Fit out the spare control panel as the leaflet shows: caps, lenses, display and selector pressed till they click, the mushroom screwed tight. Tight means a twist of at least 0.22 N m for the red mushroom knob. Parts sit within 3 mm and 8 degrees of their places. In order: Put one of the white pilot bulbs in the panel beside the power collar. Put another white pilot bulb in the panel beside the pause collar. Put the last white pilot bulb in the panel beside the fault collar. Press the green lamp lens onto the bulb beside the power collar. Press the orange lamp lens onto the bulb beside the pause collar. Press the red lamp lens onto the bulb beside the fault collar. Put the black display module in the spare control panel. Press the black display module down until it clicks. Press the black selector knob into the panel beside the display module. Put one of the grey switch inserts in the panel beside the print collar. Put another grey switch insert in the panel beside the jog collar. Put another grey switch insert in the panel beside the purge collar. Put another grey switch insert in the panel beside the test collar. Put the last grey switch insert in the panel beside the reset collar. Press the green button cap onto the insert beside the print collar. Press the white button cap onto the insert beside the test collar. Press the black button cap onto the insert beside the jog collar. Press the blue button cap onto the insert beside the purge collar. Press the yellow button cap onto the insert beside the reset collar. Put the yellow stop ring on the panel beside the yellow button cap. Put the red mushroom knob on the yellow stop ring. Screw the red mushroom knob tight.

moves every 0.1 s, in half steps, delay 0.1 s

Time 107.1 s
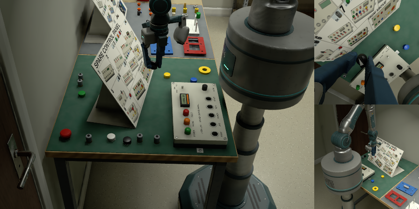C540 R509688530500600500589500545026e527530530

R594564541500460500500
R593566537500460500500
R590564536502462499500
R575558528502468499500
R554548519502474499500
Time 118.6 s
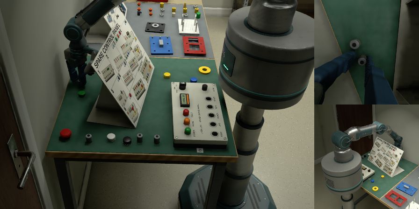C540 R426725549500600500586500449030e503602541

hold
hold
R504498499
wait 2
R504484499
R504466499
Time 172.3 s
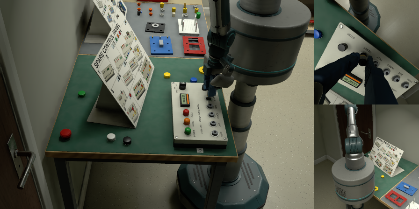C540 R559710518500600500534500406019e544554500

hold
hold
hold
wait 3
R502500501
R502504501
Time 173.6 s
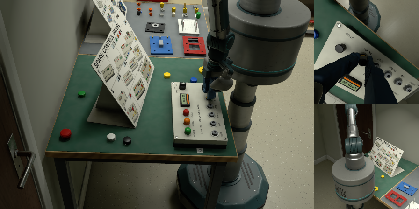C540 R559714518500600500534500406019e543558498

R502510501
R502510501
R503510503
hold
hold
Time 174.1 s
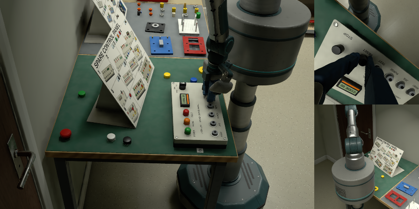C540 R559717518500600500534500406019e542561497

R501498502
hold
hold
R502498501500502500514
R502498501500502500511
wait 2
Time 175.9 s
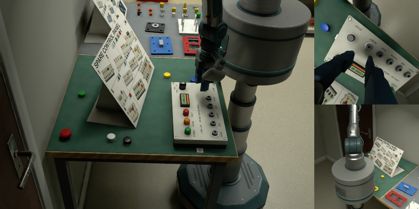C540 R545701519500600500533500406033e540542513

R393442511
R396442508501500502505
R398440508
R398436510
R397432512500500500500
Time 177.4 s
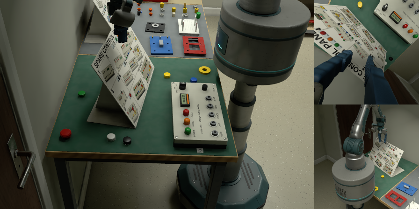C540 R466656526500600500533500406038e533526548

R384484512
R384500512
R391526512
R403554510
R427584507
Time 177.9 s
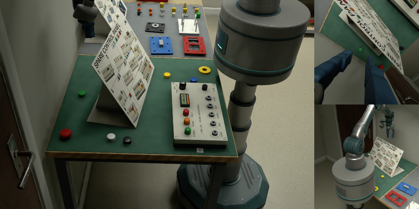C540 R440657529501600500533500406038e521540549

R451602504
R473614502
R486618502
R494620502
R496622501
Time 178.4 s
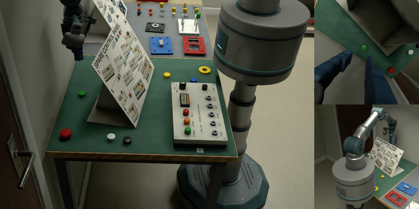C540 R430684530501600500533500406038e509565548

R500622500
R502618499
R504598499
R504576499
R504546501
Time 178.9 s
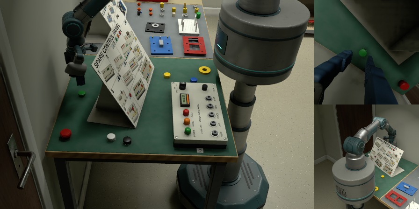C540 R429713529501600500533500406038e504592547

R504528501
hold
R502502501
hold
hold
hold
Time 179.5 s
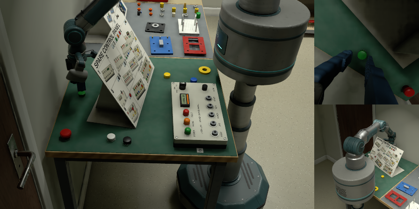C540 R429717529500600500533500406038e504595547

hold
R504498501
hold
R504496501
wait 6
R504512499
R503528497
R504538499
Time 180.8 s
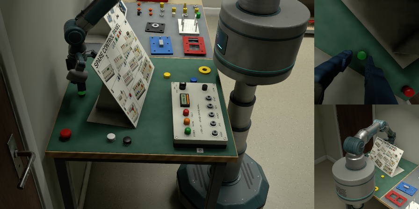C540 R429718529500600500533500406038e504595547

R502532499
R503526503
R503518503
R501508504
R501504504
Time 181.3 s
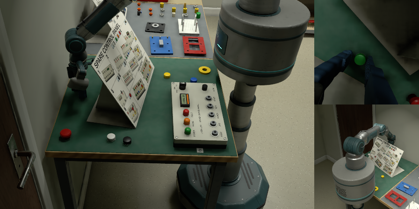C540 R429726529500600500533500406038e505604547

hold
hold
hold
R504496501500500500462
hold
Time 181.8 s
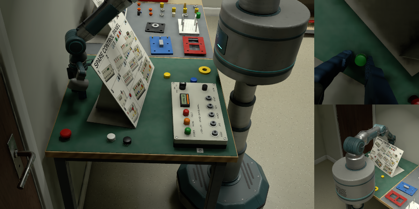C540 R429727529500600500533500406038e505606547

hold
hold
hold
hold
R503482503
R503464503
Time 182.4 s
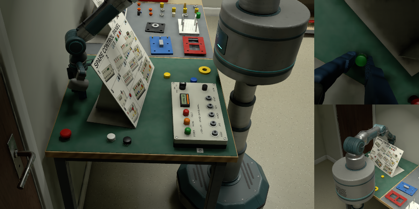C540 R429727529500600500533500406028e505605547

R502432501500506500500
R504410501500512500500
R504388501500516500500
R505380503499518498500
R505376503499522498500
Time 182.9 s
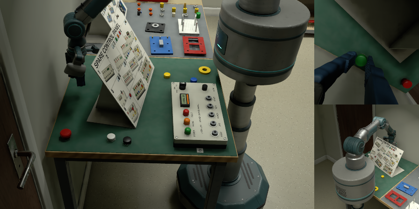C540 R429705529499600500524500403028e505582547

R504378501499524498500
R506378500499524498500
R506378500501522498500
R508376500502522499500
R513378496502524499500
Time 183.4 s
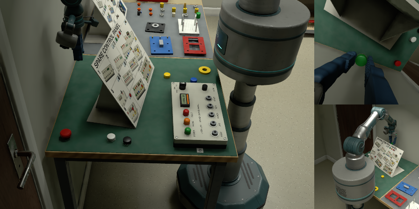C540 R430675529500600500504500400028e511560548

R523380493499524498500
R534386488499524498500
R554404479499522498500
R578428468500522500500
R597470461500524500500
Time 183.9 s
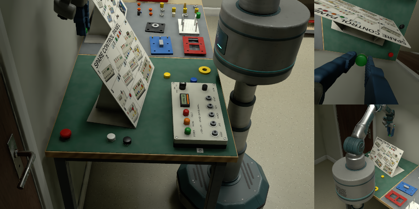C540 R438651526500600500485500401028e519543548

R604504456499524498500
R604534456501524498500
R599544456499522498500
R600552457499522498500
R601552459500522500500
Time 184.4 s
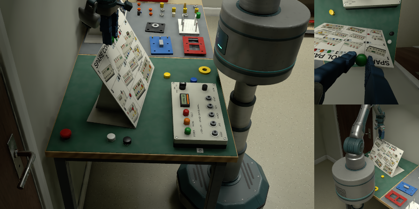C540 R465657513500600500463500407028e532529541

R598554458500524500500
R597552456500524500500
R597552456499524498500
R597550456498522499500
R597548454498522499500
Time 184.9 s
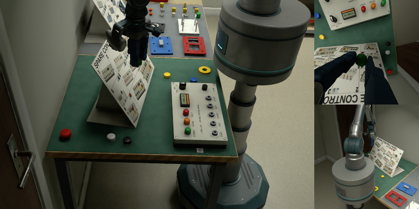C540 R490671501500600500445500417028e538529530

R599546454500522500500
R600544451500524500500
R600544451500524500500
R599546454498522499500
R597546454498522499500
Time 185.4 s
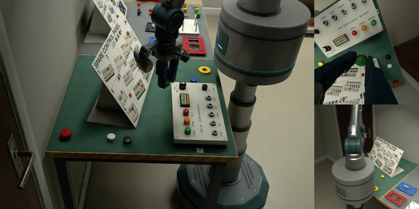C540 R514683488499600500429500429028e545533516

R597548454498524499500
R597550454500524500500
R597552456500522500500
R596554457499522498500
R596556459498518499500
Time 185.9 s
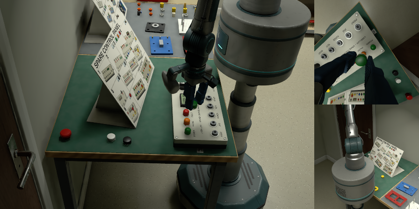C540 R535695477499600501418500443028e553539503

R590556460498514499500
R574550467
R554542478
R528530489
R511520497
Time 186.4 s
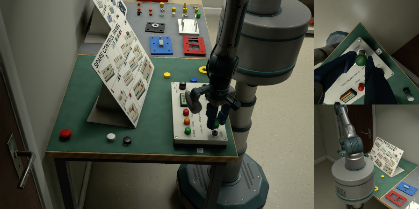C540 R554709469500600500413500450028e564552488

R502508501
hold
hold
hold
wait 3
R501498502
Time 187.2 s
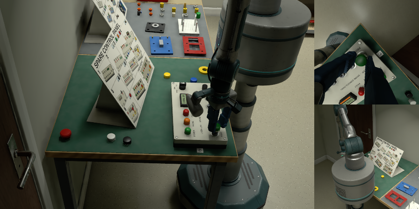C540 R554711468500600500413500450028e564553487

hold
R501498502
hold
R501496502
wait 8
R502500501
R503504503
R503508503
R503510503
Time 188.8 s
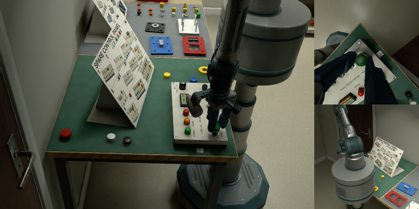C540 R554711468500600500413500450028e564553487

R502510501
R502510501
R501510502
R501510504
R501510504
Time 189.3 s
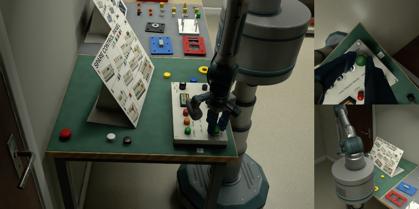C540 R554715468500600500413500450028e563557486

R502510501
R502508501
hold
R501504502500502500500
hold
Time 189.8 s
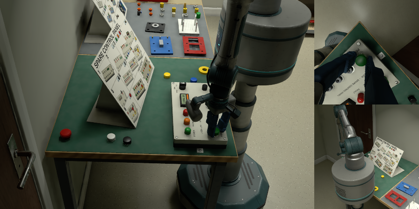C540 R554716468500600500413500450028e563558485

hold
R501500502
R502498501
R502496501
hold
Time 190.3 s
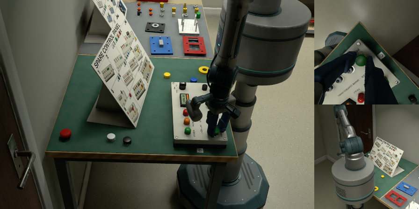C540 R554716469500600500413500451028e563558485

hold
R501496502
R501496502500500500514
R501498502500500500511
hold
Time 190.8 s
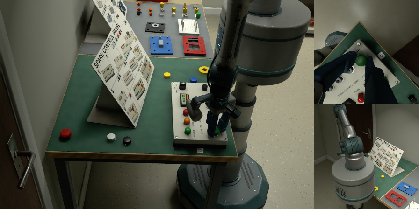C540 R554716468500600499413499451041e563558486

hold
hold
hold
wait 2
R500494500
R498490501
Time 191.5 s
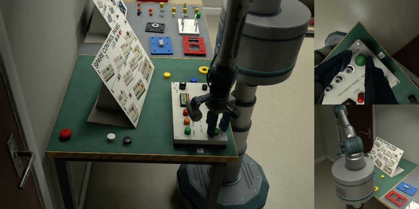C540 R554716468500600500413500451039e563558485

R498476501
R497462503
R478448502
R453444504
R420456503
